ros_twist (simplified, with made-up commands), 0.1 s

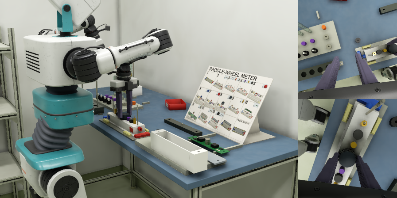R 353 44 71, 0 0 -100, 98 21 0, 47. L 373 262 249, 32 -6 -94, -18 -98 0, 44. Base. Camera -457 -1385 550, 54 81 -24, 83 -55 -1

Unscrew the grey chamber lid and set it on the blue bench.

right_twist: {linear: {x: 0.000, y: 0.000, z: 0.000}, angular: {x: 0.00, y: 0.01, z: 2.06}}
right_gripper: {position: 0.040}
left_twist: {linear: {x: 0.000, y: 0.000, z: 0.000}, angular: {x: 0.00, y: 0.00, z: 0.00}}
left_gripper: {position: 0.044}
cmd_vel: {linear: {x: 0.000, y: 0.000}, angular: {z: 0.00}}
